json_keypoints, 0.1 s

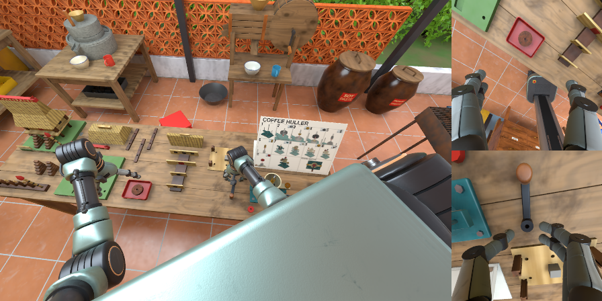R 432 -238 815, 0 0 -100, 61 79 0, 40, tips 0 -29 145, 12 28 146, -12 28 147. L 544 237 1011, 0 0 -100, 0 -100 0, 126, tips 0 75 145, 12 -74 147, -12 -74 147. Base. Head -26 57. Camera 116 -31 1680, 48 -24 -84, -44 -90 0
{"right": {"points": [432.3, -237.7, 935.1, 414.2, -261.5, 815.1, 450.4, -214.0, 815.1], "thumb": [0.0, -28.9, 145.2], "index": [11.5, 28.1, 146.5], "middle": [-11.5, 27.7, 146.6]}, "left": {"points": [544.7, 236.9, 1131.2, 544.5, 164.0, 1011.1, 544.5, 310.1, 1011.3], "thumb": [0.0, 75.1, 145.4], "index": [11.5, -74.1, 146.5], "middle": [-11.5, -74.1, 146.5]}, "base": [0.0, 0.0, 0.000], "head": [-0.452, 1.002]}

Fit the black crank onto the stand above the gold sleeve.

{"right": {"points": [433.0, -238.0, 934.5, 415.0, -261.7, 814.5, 451.2, -214.5, 814.5], "thumb": [0.0, -29.0, 145.2], "index": [11.5, 27.5, 146.4], "middle": [-11.5, 27.6, 146.6]}, "left": {"points": [545.0, 236.8, 1131.1, 544.8, 163.9, 1011.0, 544.8, 310.0, 1011.3]}, "base": [0.2, 0.1, 0.000]}
